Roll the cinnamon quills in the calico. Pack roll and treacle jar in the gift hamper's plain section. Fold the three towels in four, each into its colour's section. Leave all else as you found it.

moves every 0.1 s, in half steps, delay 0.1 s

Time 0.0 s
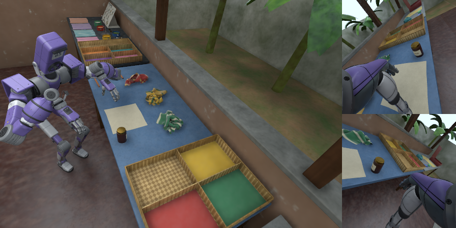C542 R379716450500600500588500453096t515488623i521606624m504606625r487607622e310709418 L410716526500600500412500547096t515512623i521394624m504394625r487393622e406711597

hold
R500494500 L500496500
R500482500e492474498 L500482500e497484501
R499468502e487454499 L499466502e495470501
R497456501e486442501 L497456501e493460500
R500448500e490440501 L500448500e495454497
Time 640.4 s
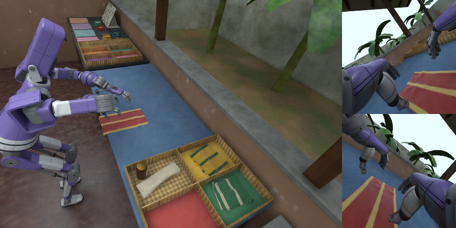C542 R422732496543589513585455526065t515506624i521587626m504586625r487587622e428662442 L433731534547587490415549519064t515493624i521414625m504414625r487412622e324707578

R509496489507482483500i500496500m500495500r500495500e500490493 L469498501497484482500t500496500i500506500m500505500r500505500
R510496492507482483500t500506500i500494500m500495500r500495500e504504481 L471500497498484483500t500493500m500505500r500505500
R507498495507482483500m500495500r500495500e507520472 L474500494498484483500t500496500i500505500m500505500r500505500
R507504495507482483500t500504500i500495500m500495500r500495500e508526470 L473506491497486485500t500496500i500505500m500505500r500505500
R507504500510482483500t500504500i500495500m500496500r500495500e508526470 L475506488499486481500t500496500r500505500
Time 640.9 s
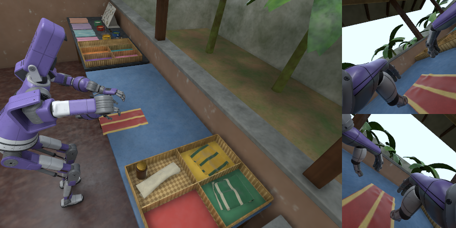C542 R424731494553580527572441537051t515513624i521580626m504579625r487580622e429662438 L425730533562578496422562505050t515487624i521421625m504422625r487420622e311718572

R510508503513482482500t500504500e507534469 L474510480500484479500t500496500i500503500
R511514504516480481500t500501500i500499500e506538466 L474516473501482478500t500499500i500501500
R511518504516478481500t500506499i500496499m500497499e502546462 L474520469501484478500t500494500i500504500m500503500
R510518506514480480500t500501500i500498500m500499500e501550454 L474524469501484478500t500499500i500501500m500501500
R509518505513482482500t500505500i500496500m500498500e497550457 L479522472502486480500t500494499i500503499m500502499
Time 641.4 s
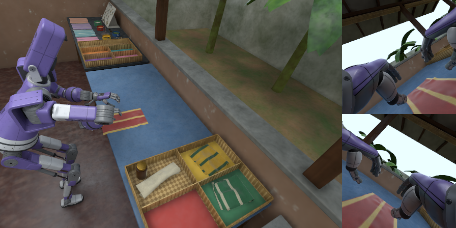C542 R427734496559567546553425540040t515519624i521575625m504574625r487576622e430671430 L419733528576565505435576495041t515481624i521426625m504425625r487424622e299734553

R507514504511486485500t500499500i500501500m500501500e496538467 L485518478504488486500t500501500i500498500m500499500
R504510500508490491500t500499500m500501500e496524479 L490512485502492492500
R502504501 L495506493500496496500
hold
hold
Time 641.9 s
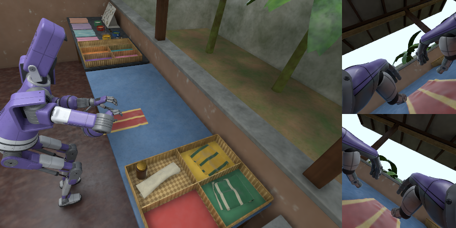C542 R428736497560558555542418539041t515519624i521575625m504575625r487576622e430679422 L416736524581557512443582491041t515481624i521425625m504425625r487424622e291742532

hold
B499500500
B491499500
R500500500 B476497500
B460496501
B450495501
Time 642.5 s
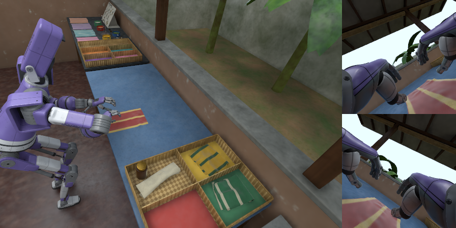C542 R421736493560558555543418539041t515519624i521575625m504575625r487576622e422679418 L409736519581558512443582491041t515481624i521425625m504425625r487424622e283742527

B446494501
B450494500
B461496500
B476497500
hold
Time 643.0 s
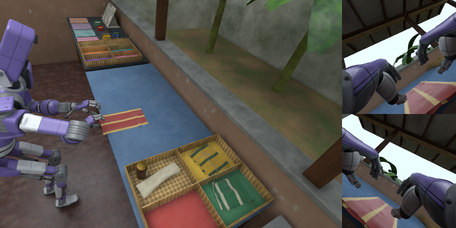C542 R401736480560557556542418539041t515519624i521575625m504575625r487576622e404679407 L389735507581557513444582491041t515481624i521425625m504425625r487424622e265742515

hold
hold
L500500500
hold
hold
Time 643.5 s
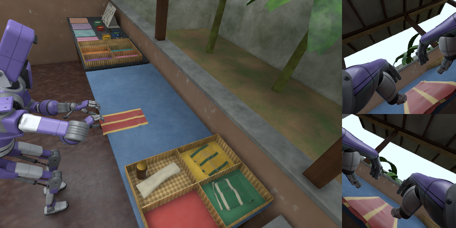C542 R401736480560558556542418539041t515519624i521575625m504575625r487576622e403679406 L389736507581557512443582491041t515481624i521425625m504425625r487424622e264742514

hold
hold
Re496518472
Re489540440
Re482552427
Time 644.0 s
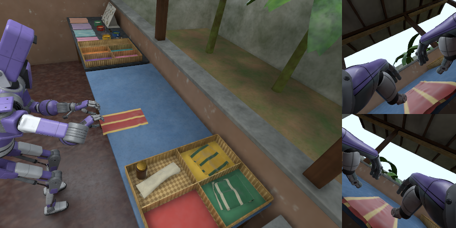C542 R401736481560558555542418539041t515519624i521575625m504575625r487576622e402683400 L389736507581557512443582491041t515481624i521425625m504425625r487424622e264742514

Re475554428
Re469554433
R500500500e466554439
Re464552447
Re461550452
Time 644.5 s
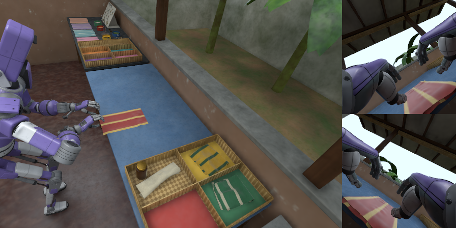C542 R401736481560558555543419539041t515519624i521575625m504575625r487576622e396695386 L389736507581557512443582491041t515481624i521425625m504425625r487424622e264742514

Re460548458
Re458548461
Re457546466
Re454544471
Re451544473
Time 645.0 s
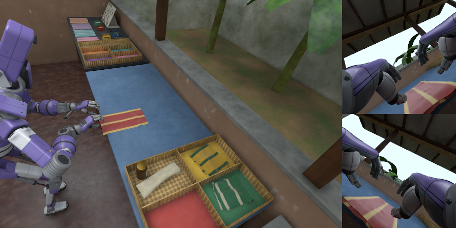C542 R401736481560558555542419540041t515519624i521575625m504575625r487576622e385707375 L389736507581557512443582491041t515481624i521425625m504425625r487424622e264742514

Re450544478
Re448544481
Re446544485
Re442544489
Re444540493
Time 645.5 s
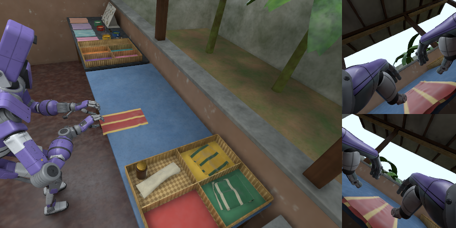C542 R401736481560558555542419539041t515519624i521575625m504575625r487576622e372719369 L389736507581557512443582491041t515481624i521425625m504425625r487424622e264742514

hold
hold
Re494504499
hold
hold
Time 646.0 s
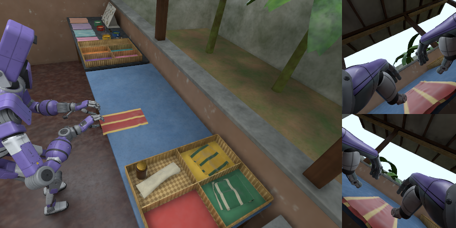C542 R401736480560558555542418539041t515519624i521575625m504575625r487576622e364725368 L389736507581557512443582491041t515481624i521425625m504425625r487424622e264742514

Le501498510
Le506490538
Le512482563
Le520474577
Le525468580
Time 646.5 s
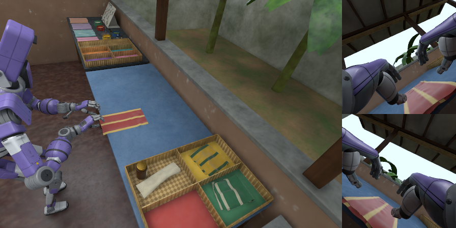C542 R401736481560558555542418539041t515519624i521575625m504575625r487576622e364725368 L389736507581557512443582491041t515481624i521425625m504425625r487424622e266739525

Le530464580
L500500500e534460576
Le539458572
Le542456566
Le540460554
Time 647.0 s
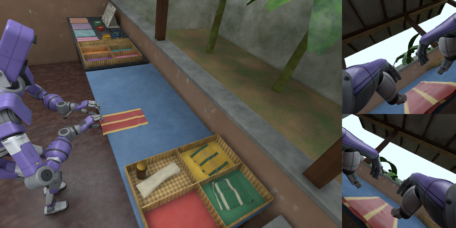C542 R401736481560558555542418539041t515519624i521575625m504575625r487576622e364725368 L389736507581557513444582491041t515481624i521425625m504425625r487424622e273731541

hold
hold
hold
L500500500
hold
R500512500t500498500i500502500m500502500r500502500 L500512500t500502500i500498500m500498500r500499500
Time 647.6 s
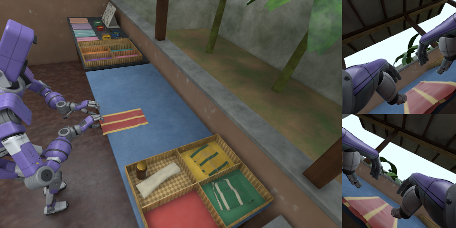C542 R401736481560558555542418539041t515519624i521575625m504575625r487576622e364725368 L389736507581557512443582491041t515481624i521425625m504425625r487424622e278725548

R500532500 L499532497e499506495
R499556497t500497500i500503500m500503500r500503500 L500558496t500503500i500497500m500497500r500497500e496512486
R499580497 L502580497e497520477
R497586498t500496500i500503500m500503500r500503500 L500586496t500504500i500497500m500497500r500496500e497522473
R498574499t500497500 L500572496
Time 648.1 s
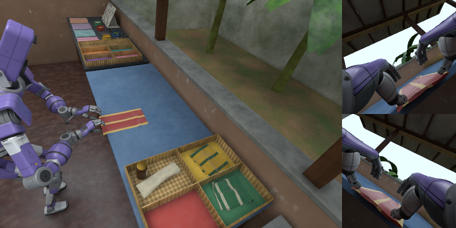C542 R401752480560558555542418539048t515515624i521578625m504579625r487579622e359729370 L389752506581557512443582491048t515485624i521421625m504421625r487421622e277729544

R504548500 L504546500
R511524504500502500500 L511524504
R518508508 L518508508
R528502512500500500500 L526502511
R530502513 L528502512
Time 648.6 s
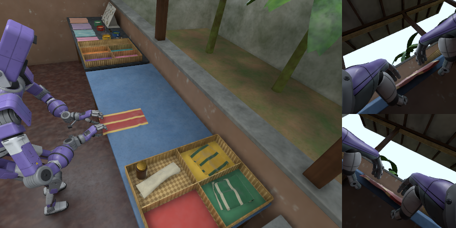C542 R404758481561557555542418539051t515513624i521580625m504580625r487580622e358731372 L392758507581557512443582491052t515487624i521420625m504420625r487419622e279731541

R523502511 L523500511
R515498506t500502500r500497500 L514500508t500497500i500501500r500503500
R506494501t501507500i500497500m500499500 L505496503t501493500i500503500m500502500
R499492497t500503500i500498500m500498500r500498500 L500492500t500497500i500502500r500502500
R497490498t500505500i500495500m500495500r500496500 L496490500t500496500i500505500m500505500r500505500
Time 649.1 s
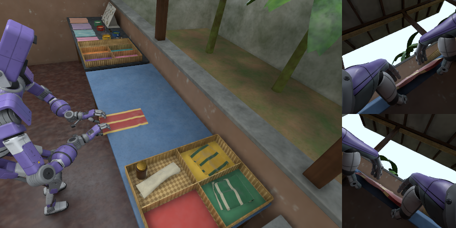C542 R408758483560557555542418539047t515517624i521579625m504580625r487578622e360731375 L396758509581557512443582491047t515483624i521422625m504421625r487421622e282732541

R498490496t500504500i500495500r500495500 L493490500t500496500i500505500m500505500r500505500
R498488496m500495500r500495500 L495490501i500505500m500505500r500505500
R497490498t500503500i500496500m500495500r500494500e507494495 L496490500t500496500i500505500m500505500r500506500
R498492499t500503500i500496500r500494500 L498492499t500496500i500505500m500505500r500506500
Rt500503500i500496500m500496500 L498496499t500496500i500505500m500505500
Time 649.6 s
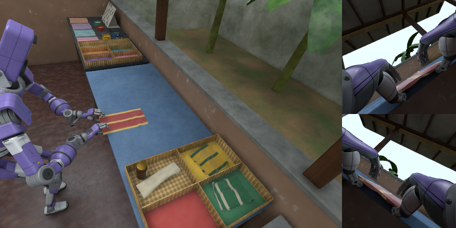C542 R407755482560557555542418539034t515522624i521572625m504572625r487570622e361729373 L395755509581557512443582491033t515478624i521429625m504429625r487430622e281731542

Rt500504500i500496500m500496500 Lt500499500i500501500m500501500r500504500
R498500499t500501500i500499500m500499500r500497500 Lt500494499i500503500m500502500r500505500
Rt500507499i500497500m500498500r500497500 L500500500t500498500i500501500r500500499
Rt500501500i501500500m500500501r500499500 Lt500496499i500502499r500503500
Rt500506499i500497500m500498500r500498500 Lt500492498i500505499m500503499r500503500
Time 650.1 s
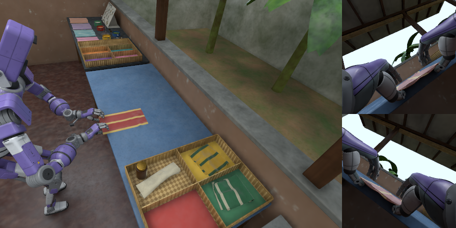C542 R407755482560557555542418539026t515527624i521568625m504569625r487566622e361729373 L395755509581557512443582491025t515473624i521433625m504432625r487434621e281731542

Rt501511498i500493499m500496499r500497500 Lt500501500i500499500m499500500r500499500
Rt500499500i499500500m500499499r500502500 Li500499501r500496500
Ri500502500 Li500497501r500496500
Rm500501501
hold
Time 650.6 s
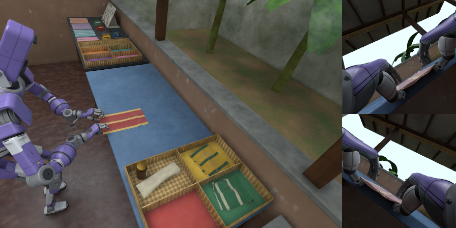C542 R407755482560557555542418539024t515528624i521567625m504567625r487567622e361729373 L395755509581557512443582491026t515473624i521433626m503433625r487432622e281731542

Lm501500500
Rt500501500i500498500m500498500r500498500 Li500501500r500503500
Rt500504500i500499500r500495500 Lt500495499i500503499m500501499r500506500
Rt500499501i500501501m500499500r500498500 Lt500498500i500502500m500502500r500502500
Rt500501500i500499500m500499500r500498500 Lt500495499i500503499r500503500
Rt500499500i500499500m500500499r500499500 Lt501491498i500505499m500503500r500502500
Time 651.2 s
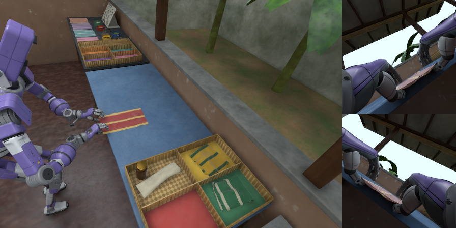C542 R407755482560557555542418539023t515528624i521567626m504565625r487564622e361729373 L395755509581557512443582491021t515471624i521435625m504434625r487436622e281731542

Rt500501500m500499500r500501500 Lt500502500i500499500m500499500r500499500
Rt500502500i500497500m500498500r500499500 L497500501t500499500i500501500m500501500r500502500
R499500497t500504499i500498499m500499500r500497500 Lt500498500i500501500m500501500r500502500
R498500496t499500500i500499500r500498500 L497500501t500495499i500504499r500503500
Rt500501500i500499500m500499500r500497500 L496500500t499503501i500498501m500500501r500501500
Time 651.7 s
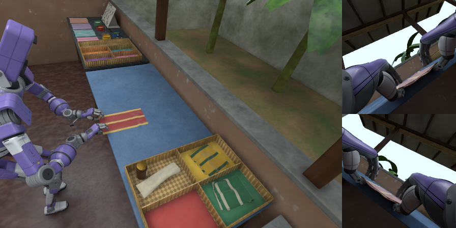C542 R407755482560557555542418539017t515531624i521563625m504564625r487562622e361729373 L394755509581557512443582491015t516467623i521438625m504436625r487439622e280731542

R498502499t500506499i500497500m500498500r500497500 Lt499503501i500499501m500501500
R498502499t501514496i500492498m500496499 Lt500497500i500501500r500501500
Rt500501500i500498500m500498500r500501500 Lt500499501i500502500m500504500r500499500
Rt500501500i500499500m500499500r500498500 Lt500496499i500503499m500502499r500503500
Rt499492503i500504502m500501501r500499500 Lt500502501i500499501m500501500r500501500
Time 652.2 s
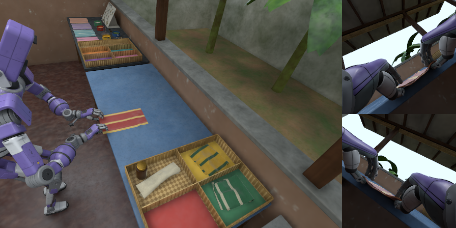C542 R407755482560557555542418539009t515536623i521560625m504561625r487560622e361729373 L394755509581557512443582491012t515466624i521439625m504438625r487440622e280730543

Rt500497501i500502500r500498500 Lt500500501i500501500m500501500r500502500
R498500499t501505498i500496499m500498499r500497500 L498500499t500494499i500502500m500502500r500502500
Rt500502500i500497500m500497500r500501500 Lt500498500i500503500m500502500r500500499
Rt500505499i500497500m500498500r500498500 Lt500495499i500502500r500503500
Rt501510497i500496498m500498499 Lt500502500i500499500r501500500
Rt500499501i500500501m500499500r500501500 Lt500502500i500500501m500501500r500499500
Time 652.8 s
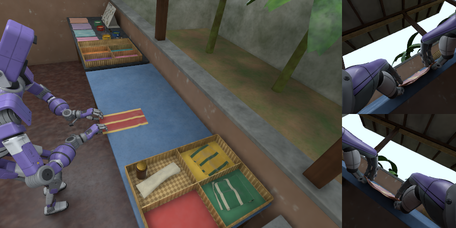C542 R406755482560557555542418539006t515537623i521558625m504559625r487557622e360729372 L393755509581557512443582491007t515463624i521441625m504440625r487443622e280730543

Rt500501500i500498500m500499500r500497499 Lt500501500i500501500r500499500
Rt501506498i499494498m500497499 Li500501500m500499500r500502500
R501498498t501514494i499490496m500495498r500495500 Lt501494499i500503499m500501500r500504500
Rt501510497i500493498m500496499 Lt500500501i500501500m500502500r499500500
R500500500t501508497i500494498 Lt500498499i500503499m500501499r500502500
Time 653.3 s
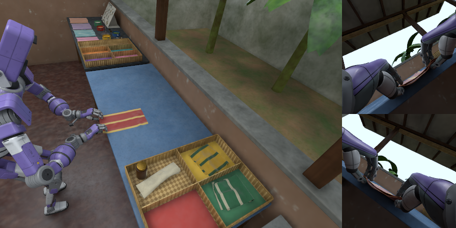C542 R406755481560557555542418539001t515541622i520556624m504557624r487554621e361729372 L393755509581557512443582491006t515463624i521442625m504440625r488444622e280730543

Lt500494498i500506498m500503499r500503500
Rt500506498i500495498 Lt501492497
Rt501508498 Lt501490497i499506498m500503499
Rt501509497i499494498 Lt501487495i499508497m500504499
Rt501513495i499492497m500496498 Lt500492497i499506498m500502499
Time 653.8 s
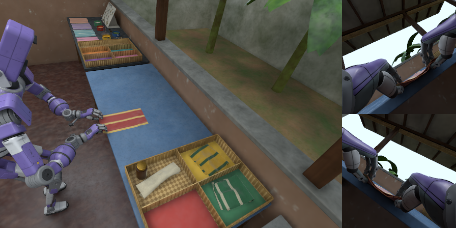C542 R406755481560557555542418539001t516540623i521555625m504556625r487552622e361729372 L393755509581557512443582491001t516460623i521445625m504443624r487448622e280730543

Rt501515494i499490496m501495498r500499500 Lt500497499i500503499m500501500
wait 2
Rm500494498 Lt500495499i500504499
hold
Ri499489496
Lt500496499r500501500
Rt502516494
Rr500499500
hold
Rm500494497
hold
R500494500i500488496r500499499 L500496500
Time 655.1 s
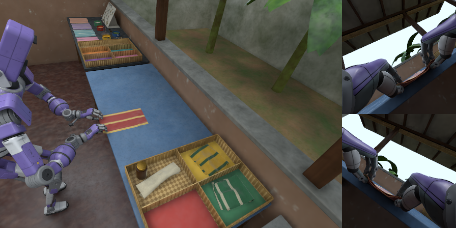C542 R406755481560557555542418539000t515541623i520556625m504556625r487551622e361729372 L393755509581557512443582491001t515460624i521445625m504443625r487449621e280730543

R502486501499500502500 L502488501
R503474502498500503500 L503476502501502503500t500495498m500502500e507488516
R503464502498500503500t501517493 L506464501499502506500e509484519
R505458503496500502500m501495498r500499500 L507458504499500506500t500494498i500505499e510484518
R507456504495500504500 L509454505499498506500t501493498m500502499r500501500
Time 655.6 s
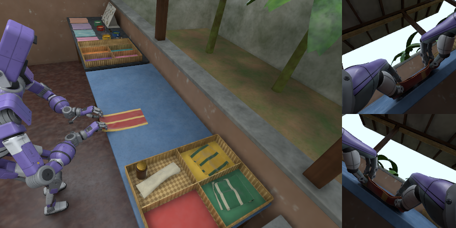C542 R407749482559559555544419540000t516542623i521555626m504554624r487550621e362728371 L394749509579560511441580491000t515460623i521445625m504444625r487449621e281728545

R511454504495500504500 L510452506499500506500i499506498
R514454504494500506500 L512452507499500506500t501492497i499506498m500502499
R519452507494500506500 L517452510500500507500t501491497r500501500
R522450510494500506500 L522450510499500509500i500507498
R526446511494500506500e544470512 L526446511498500511500t501490496m501502499e538470527
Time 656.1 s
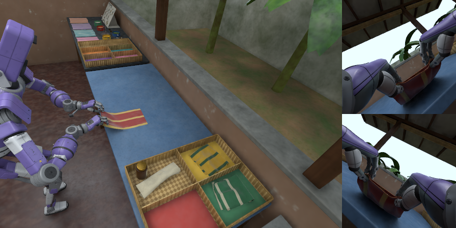C542 R411737483556565552547424544000t516542623i522555626m504554624r487549621e368723372 L398737511576565511436576491000t515459623i521445625m504445624r487450622e285724550

R527444513493500508500e548464517 L528446512498500511500t501489496i499508497m501503499e542466527
R530446515493500508500e546464520 L529446514498500511500t501488496i499508497e541464524
R532444516493500508500 L530444515498500511500i499509497e542464523
R530444515493500508500 L530444515499500509500t502485494i499510496m500504498e542464520
R529444514493500508500 L529444514499500509500t502484493i499512495m500505498
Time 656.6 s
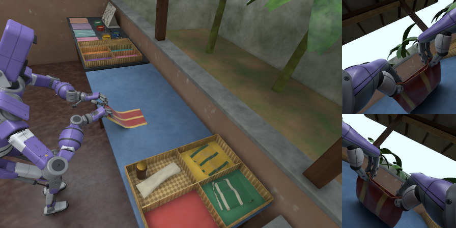C542 R418722487552571547553430548000t516542623i522555626m504554624r487549621e380715376 L405723515569572510429570489000t515459624i521445626m505445625r487450621e296716556

R530446515493500508500 L529444514499500509500t502482493r500501500
R531448514493500508500 L533446515497500510500
R533448515493500508500 L536446514497500510500i499512495
R537444517494500506500 L538444515499500509500
R537444517494500506500 L537444517499500509500i499513495e542452508
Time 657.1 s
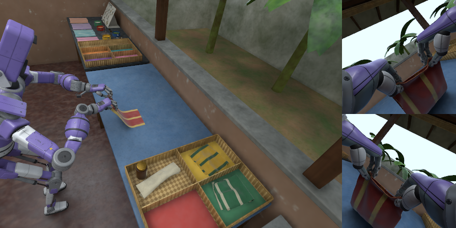C542 R427708491546578543557437552000t516542623i522555626m504554624r487549621e390705383 L414708518562578509423563488000t515458624i521445626m504445625r487451621e307706559

R535446516494500506500 L534446517498500508500
R532446516494500506500 L532446516499500509500
R529446514494500506500e525454529 L529446514499500509500
R522448510494500506500 L522450510499500506500m500505498
R514448508495500504500 L514448508499500506500
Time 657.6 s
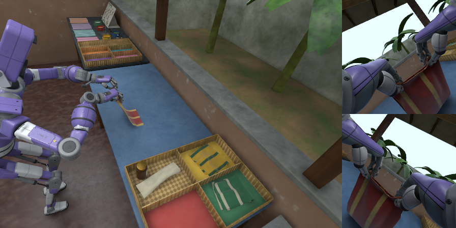C542 R435694495542582538561443556000t516542623i522555626m504554624r487549621e397694390 L422694522556582508419557488000t515458624i522445626m504446625r487451621e318695560

R507452504497500505500 L507452504499500506500
R503454499497500505500 L502454501499500506500
R498454499496500502500 L498456499500500504500
R494454499496500502500 L497456498500500504500e513464501
R493456496 L492456498500500504500
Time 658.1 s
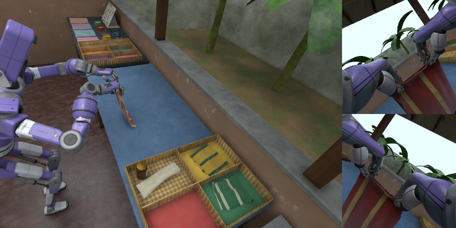C542 R436681496538585535563448558000t516542623i522555626m504554624r487549621e401684395 L423681523551585508415552487000t515459624i522445626m504446625r487451621e324684560

R491458495498500503500 L490458497500500504500
R490460497498500503500 L490460494
R489460496496500502500e506468506 L490462494500500504500
R488462493 L490464494
R488464493499500502500 L489464496
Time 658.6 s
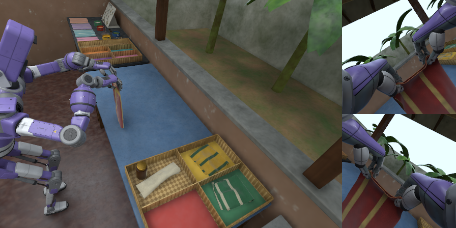C542 R433671494537587533564451559000t516542623i522555626m504554624r487549621e402679397 L420671522548587507414549487000t515459624i522446626m504446625r487451621e326679559

R488468493499500502500 L487466495499500502500
R486468492 L483468493
R481466489499500502500 L480466491
R478466487 L477466489
R475466488 L472466488
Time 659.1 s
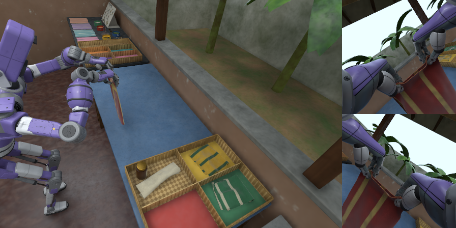C542 R429662492535588533564452559000t516542623i522555626m504554624r487549621e403673398 L416662520548588507413548487000t515459624i522445626m504446625r487451621e327673559

R473466487 L470466487501500503500
R471468486497500501500 L470468487e500472500
R473472487 L473470487e496472502
R475474488 L477476489
R478478490 L480480491
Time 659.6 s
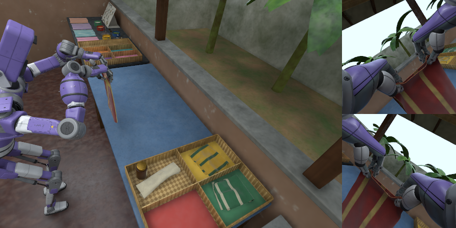C542 R422654489535588532565453560000t516542623i522555626m504554624r487549621e403667398 L409654516547588507413548487000t515458624i522445626m504446625r487451621e327667559

R484484491 L483484493
R490490494 L489488496
L494494499
R498498499
hold
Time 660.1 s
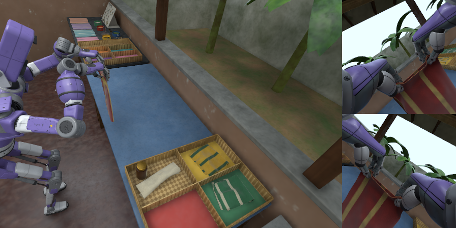C542 R418651487535588532565453560000t516542623i522555626m504554624r487549621e403665398 L405651515547588507413547487000t515458624i522445626m504446625r487451621e327664559

hold
hold
hold
hold
hold
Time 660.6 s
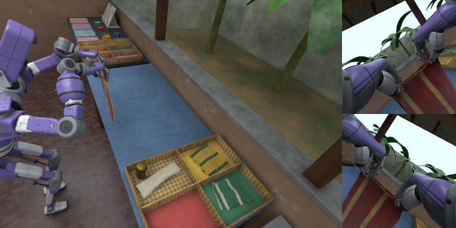C542 R418651487535588532565453560000t516542623i522555626m504554624r487549621e403665398 L405651515547588507413547487000t515458624i522445626m504446625r487451621e327664559

hold
hold
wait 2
B499497500
B497491500
B494485500
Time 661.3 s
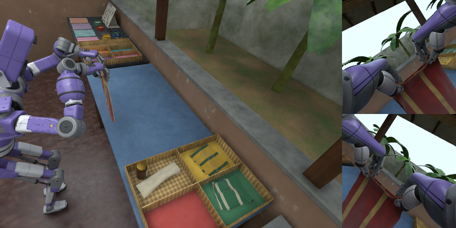C542 R418651487535588532565453560000t516542623i522555626m504554624r487549621e403665398 L405651515547588507413547487000t515458624i522445626m504446625r487451621e327664559

B491479500
B488474499
B486470499
L499498497 B486467500
B485465500
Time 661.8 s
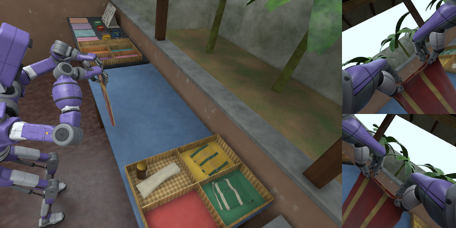C542 R419651474535588532565453560000t516542623i522555626m504554624r487549621e403665385 L406651502547588507413547487000t515458624i522445626m504446625r487451621e328664546

B484465500
B484464499
B485465499
B486466500
B487470500
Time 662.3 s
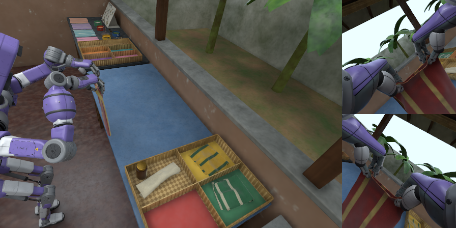C542 R420651451535588532565453560000t516542623i522555626m504554624r487549621e404665361 L407651478547588507413547488000t515458624i522445626m504446625r487451621e329664522

B488473500
B490478499
B492483500
B495489500
B498495500
